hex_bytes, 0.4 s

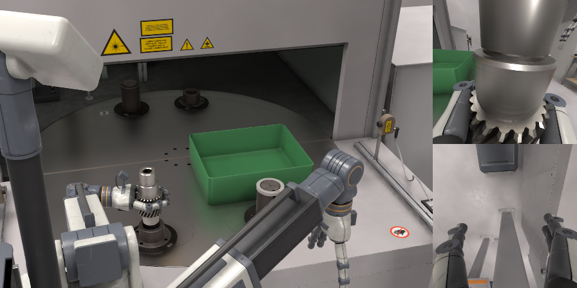R 256 859 975, 0 100 0, -25 0 97, 126, tips 0 -75 146, 12 74 147, -12 74 147. L -137 961 1359, 100 5 4, 4 -4 -100, 15, tips 0 22 143, 12 -10 143, -12 -12 143. Camera 1113, 1 50 87, 100 -1 0

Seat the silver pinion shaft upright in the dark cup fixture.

8008008008008008000008008008008008008008008008007C28078108027FD811FE4800800800800800800800800800
